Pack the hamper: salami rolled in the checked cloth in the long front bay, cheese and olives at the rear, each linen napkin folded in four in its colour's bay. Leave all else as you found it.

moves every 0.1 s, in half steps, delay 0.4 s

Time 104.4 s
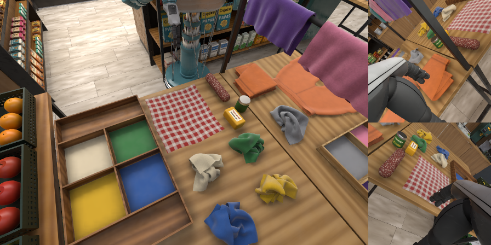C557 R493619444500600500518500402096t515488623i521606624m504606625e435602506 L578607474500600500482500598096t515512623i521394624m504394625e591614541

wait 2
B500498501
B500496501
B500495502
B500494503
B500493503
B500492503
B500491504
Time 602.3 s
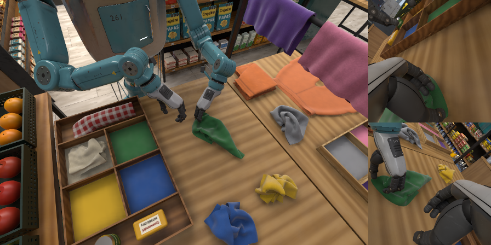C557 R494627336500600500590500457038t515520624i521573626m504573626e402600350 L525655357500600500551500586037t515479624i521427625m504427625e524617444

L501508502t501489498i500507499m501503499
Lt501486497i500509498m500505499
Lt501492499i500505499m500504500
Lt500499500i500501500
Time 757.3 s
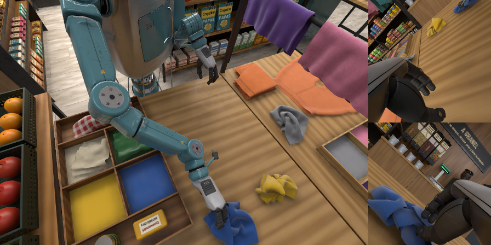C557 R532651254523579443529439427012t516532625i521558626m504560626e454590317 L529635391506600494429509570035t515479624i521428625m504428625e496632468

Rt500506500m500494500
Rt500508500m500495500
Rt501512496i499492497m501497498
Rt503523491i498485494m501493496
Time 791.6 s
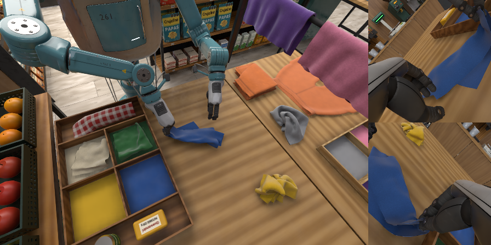C557 R489641328500600500554500416000t514541626i522549625m504547626e406568347 L533646349501599483498517599030t515476624i521431626m504431626e524618450

L501514468507506501500
L500518475506504499500
L500522487504502500500
L500522496
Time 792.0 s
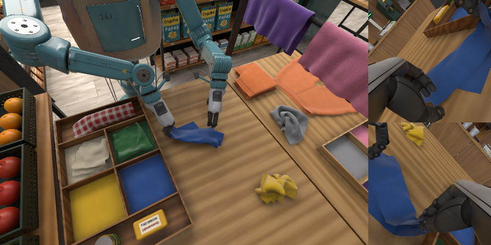C557 R489641328500600500554500416000t514541626i522549625m504547626e406568347 L533649343499599489503511599030t515476624i521431626m504431626e524615441

L501516497
L500510500
L500504500
hold
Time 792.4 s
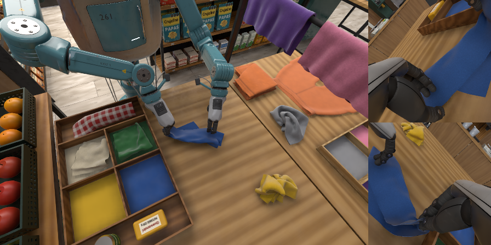C557 R489641328500600500554500416000t514541626i522549625m504547626e406568347 L533653339499600493506507600030t515476624i521431626m504431626e523613436

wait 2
L500500500
L500502500
L500506500
L500506500
L500506500
L500506500
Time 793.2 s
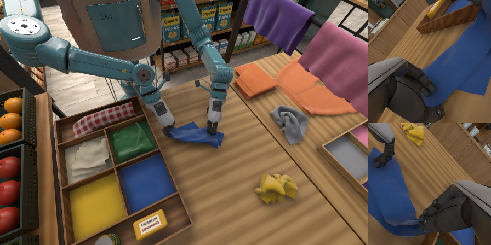C557 R489641328500600500554500416000t514541626i522549625m504547626e406568347 L533655339499600493505507600030t515476624i521431626m504431626e523613436

L500506500
L500506500
L500506500
hold
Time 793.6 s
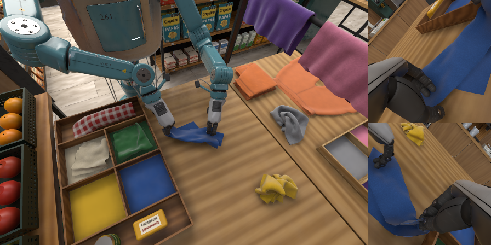C557 R489641328500600500554500416000t514541626i522549625m504547626e406568347 L533656339499600493505507600030t515476624i521431626m504431626e523613436

hold
L500508500
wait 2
Lt500499501
L500506500
